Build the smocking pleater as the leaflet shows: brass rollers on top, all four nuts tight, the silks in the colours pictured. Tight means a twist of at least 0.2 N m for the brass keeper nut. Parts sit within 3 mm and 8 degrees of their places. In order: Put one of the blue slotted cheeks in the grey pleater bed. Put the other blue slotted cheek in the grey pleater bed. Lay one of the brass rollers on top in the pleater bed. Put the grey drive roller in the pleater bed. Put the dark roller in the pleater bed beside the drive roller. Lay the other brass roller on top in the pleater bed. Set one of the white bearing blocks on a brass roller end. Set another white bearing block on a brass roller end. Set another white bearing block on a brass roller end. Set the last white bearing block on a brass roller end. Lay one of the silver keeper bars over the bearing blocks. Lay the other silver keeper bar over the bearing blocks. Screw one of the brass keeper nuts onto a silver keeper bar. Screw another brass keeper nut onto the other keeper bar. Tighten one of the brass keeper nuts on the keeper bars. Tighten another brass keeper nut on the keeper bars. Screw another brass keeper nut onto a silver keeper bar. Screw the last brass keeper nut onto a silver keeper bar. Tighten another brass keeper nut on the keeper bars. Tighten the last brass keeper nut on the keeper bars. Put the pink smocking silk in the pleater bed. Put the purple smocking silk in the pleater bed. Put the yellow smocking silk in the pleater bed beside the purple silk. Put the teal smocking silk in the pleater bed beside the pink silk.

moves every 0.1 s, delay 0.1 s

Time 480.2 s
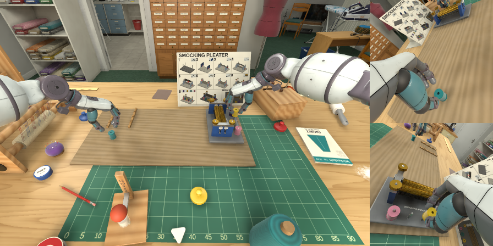C541 R563620413500600500406500534017t521540653i534577655m508578654e631546307 L414623389500600500423500436034t522469653i534415655m509415654e343543276 E500541

hold
R500507500
R500514500e498503502
R500520500
R501517501
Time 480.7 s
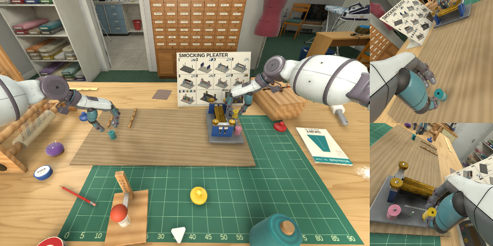C541 R563623413500600499406500534017t521540653i534577655m508578654e631548307 L414623389500600500423500436034t522469653i534415655m509415654e343543277 E500541

R501515500
R500510501
R500506500
hold
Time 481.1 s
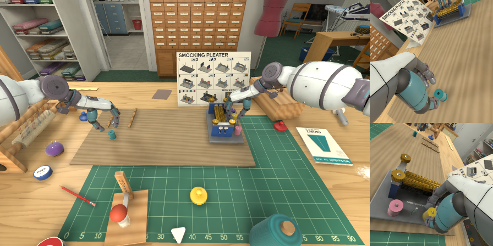C541 R563629414500600500406500534017t521540653i534577655m508577654e630550308 L414623389500600500423500436034t522469653i534415655m509415654e343543276 E500541

hold
hold
hold
L502507500
L503513499
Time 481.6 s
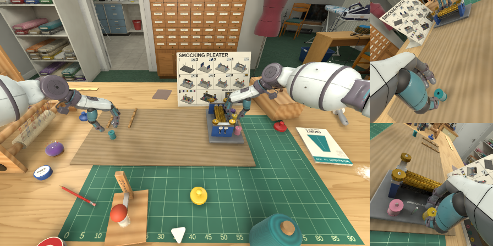C541 R563629414500600500406500534017t521540653i534576655m508577654e630550308 L414623389500600500423500436034t522469653i534415655m509415654e343543277 E500541

L503518499
L502517499
L501517499
L500514500
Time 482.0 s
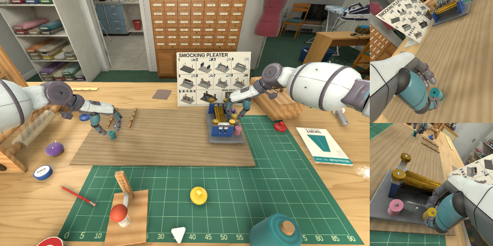C541 R563629414500600500406500534017t521540653i534576655m508577654e630550308 L415629388500600500423500436034t522469653i534415655m509415654e343546277 E500541

L500507501
hold
hold
Lt500497500i500504500m500503500
L500501500t500493500i500507500m500506500
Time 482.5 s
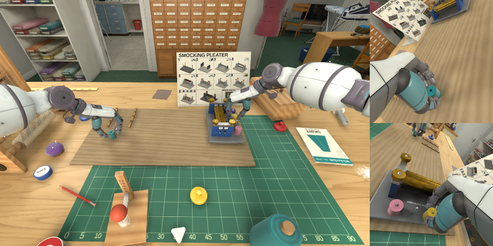C541 R563629414500600500406500534017t521540653i534576655m508577654e630550308 L415633388500600500423500436034t522469653i534415655m509415654e344547278 E500541

Lt500490500i500510500m500509500
Lt500491500i500505500m500505500
Lt500502500i500503500m500505500
Lt500496499i499503499m500502499
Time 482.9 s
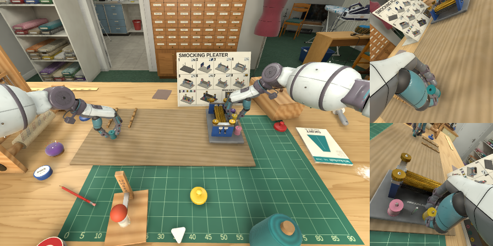C541 R563629414500600500406500534017t521540653i534576655m508577654e630550308 L415633388500600500423500436020t522463653i534422655m509422655e344547278 E500541

Lt501489497i498507498m500505498
Lt501484495m500504497
Lt501488496i499505498m500503498
Lt501488497i499507498m500506498
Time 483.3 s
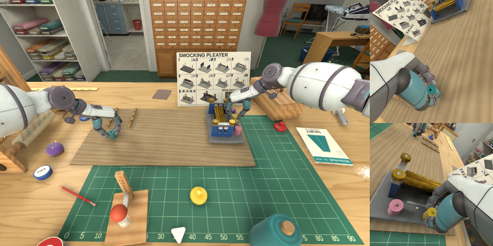C541 R563629414500600500406500534017t521540653i534576655m508577654e630550308 L415633388500600500423500436018t521462653i534423655m509423654e344547278 E500541

Li499508498
Lt502488497
Ri498490497m500491497 Lt502487497i499508498
Le500496500
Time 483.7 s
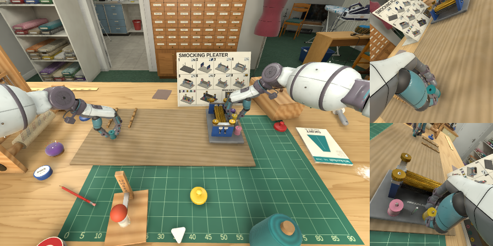C541 R563629414500600500406500534017t521540653i534576655m508577654e630550308 L415633388500600500423500436018t521462653i534424655m509423654e344547278 E500541

Lt502486497e501490502
Lt502486496e502484504
Lt502485496m500507498e503481506
Li498508497e504480507
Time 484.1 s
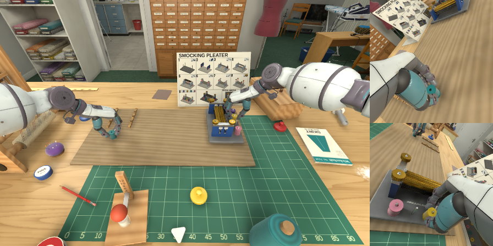C541 R563629414500600500406500534017t521540653i534576655m508577654e630551308 L415633389500600500423500436018t521462653i534424655m509423654e344544279 E500541

Li498509497e504480507
Lm499507497e504480506
Le505481507
Lt502483495m499508497e506479507
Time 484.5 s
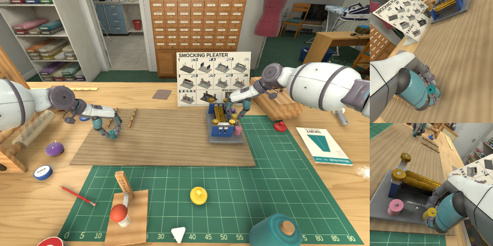C541 R563629414500600500406500534017t521540653i534576655m508577654e630550308 L415633388500600500423500436017t521462653i534424655m509423655e346536281 E500541

Le507480508
Rt500517495m500492496 Le508481509
Le507483507
hold
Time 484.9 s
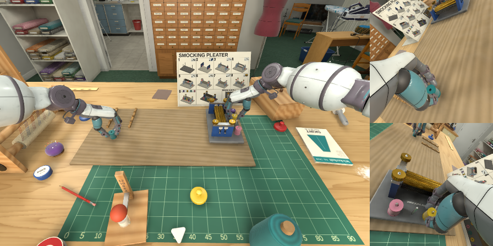C541 R563629414500600500406500534017t521539653i534576655m508577654e630550308 L415633388500600500423500436017t521461653i534424655m508424654e348528284 E500541

hold
hold
Rt501512497i498493498m500494498
Rt500503499i499498499m500498499
Rt500499500i500501500m500501500
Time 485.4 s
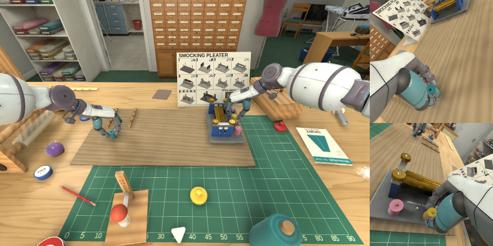C541 R563629414500600500406500534017t520539653i534576655m508577654e630551308 L415633388500600500423500436017t521461653i534424655m508424654e349526285 E500541

hold
Ri500501500m500501500
Rt500499500i500501500m500501500
Rt500497500i500503500m500504500
Rt501494500i500506500m500506500
Rt501496500i499506500m501506500
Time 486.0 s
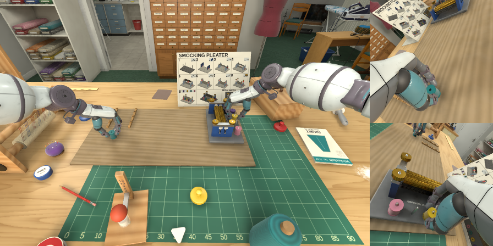C541 R563630414500600500406500534024t520536653i535580655m508581654e630551308 L415633388500600500423500436017t521461653i534424655m508424654e349526285 E500541

Ri499503500m501502501
R500498500m500499501 L500498500
R500491500i500499500m500498500 L500490500
R501482500 L504481501e495502493
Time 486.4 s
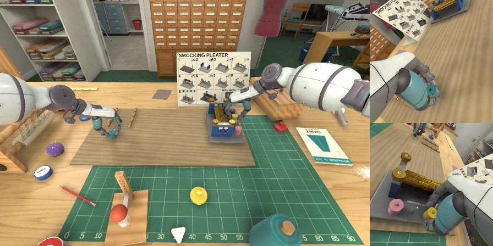C541 R563629414500600500406500534031t521533653i534584655m509584655e630550307 L415633388500600500423500436017t521461653i534424655m508424654e349526285 E500541

R505471499 L515474502500501500500e496504495
R512468497 L528475502500502500500e501507503
R526470495 L542481503500503500500e509501513
R540476494 L551487505500503500500e516495521
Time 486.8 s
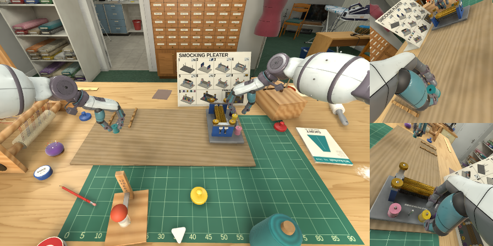C541 R565619413500600500406500534030t521532653i534583655m509583654e632546306 L421624389500600500422500437017t521461653i534424655m508424654e349526284 E500541

R549482493 L557493505500504500500e523492529
R550484493e518493482 L558494505500504500500e525490530
R549483492e516493483 L556494505500504500500e527489530
R547482492e514493484 L554492506500504499500e529489529
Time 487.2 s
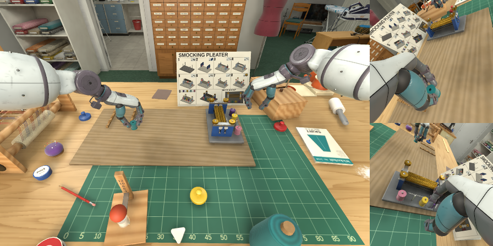C541 R582611410500600500406500534030t521532653i534583655m509583654e639542299 L442620390500600500419499441017t522461653i534424655m508424654e356523294 E500541

R542483493e511495487 L554494505500504499500e531490529
R536487494e509496489 L555495505500504500500
R527490497e505496494 L556494506501504500500
R519494498 L556493506501503500500
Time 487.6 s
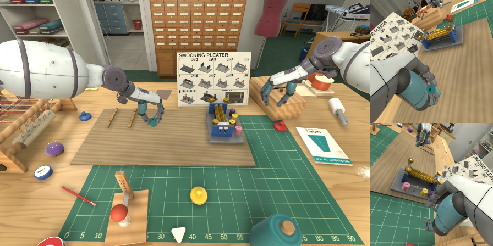C541 R601604407500600500406500534030t521532653i534583655m509583654e645540293 L467617393500600500416499446017t522461653i534424655m508424654e369519306 E500541

R509497499 L556493506500503499500
L555494506500504499500e538497525
L555494506500504500500
L556493506501504500500
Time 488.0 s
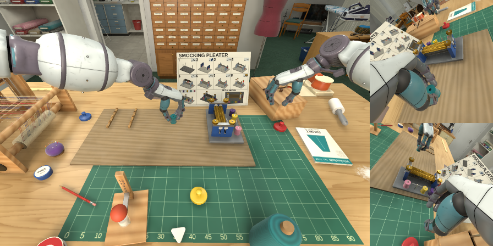C541 R605603407500600500406500534030t521532653i534583655m509583654e646540292 L490615396500600500413500451017t522461653i534424655m508424654e384517316 E500541

L556494505501504500500e541499521
L555494505501504499500e541499519
R500500500 L555494505500504500500e543500518
L555495505500503500500e544503517
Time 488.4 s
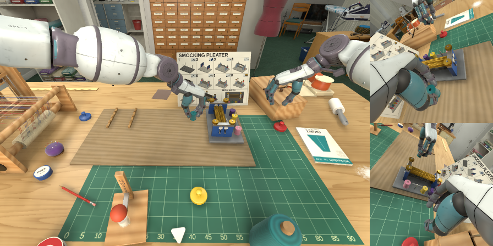C541 R605603407500600500406500534030t521532653i534583655m509583654e645540292 L512612398500600500410500455017t522461653i534424655m508424654e401516325 E500541

L555494505500503500500e544504515
L555492506501504499500e544504513
L555493505501504499500e546505512
L555495503501504500500
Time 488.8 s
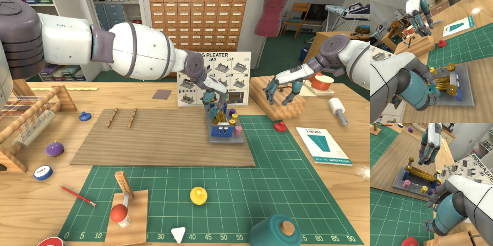C541 R605603407500600500406500534030t521532653i534583655m509583654e645540292 L534609400500600499408500460017t522461653i534424655m508424654e419518331 E500541

L555494504501504500500
L553496505501503499500e546510507
L544509504500502499500
L532518503501502500500
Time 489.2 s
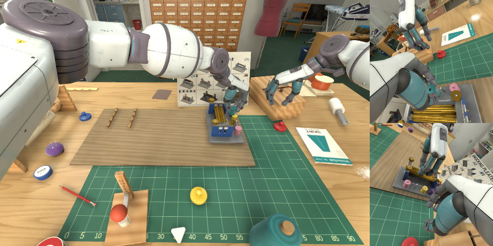C541 R605603407500600500406500534030t521532653i534583655m509583654e645540292 L554608401500600499407500464017t522461653i534424655m508424654e438522335 E500541

L516524502
L505519502
L499511501
hold
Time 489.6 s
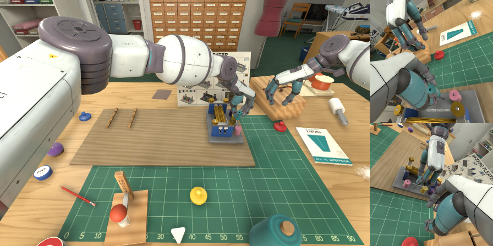C541 R605603407500600500406500534030t521532653i534583655m509583654e645540292 L562616402500600500406500466017t522461653i534424655m508424654e447529336 E500541

hold
hold
hold
hold
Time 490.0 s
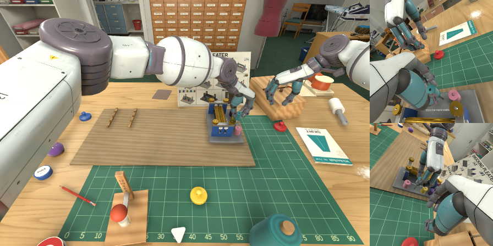C541 R605603407500600500406500534030t521532653i534583655m509583654e645540292 L562616402500600500406500466017t522461653i534424655m508424654e446529336 E500541

hold
hold
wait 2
L500499500
hold
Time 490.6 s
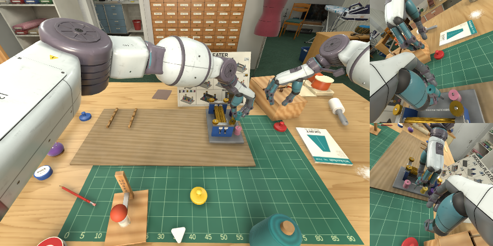C541 R605603407500600500406500534030t521532653i534583655m509583654e645540292 L562616402500600500406500466017t522461653i534424655m508424654e446529336 E500541

hold
hold
L499504499
L499507499
L499508499e500502500
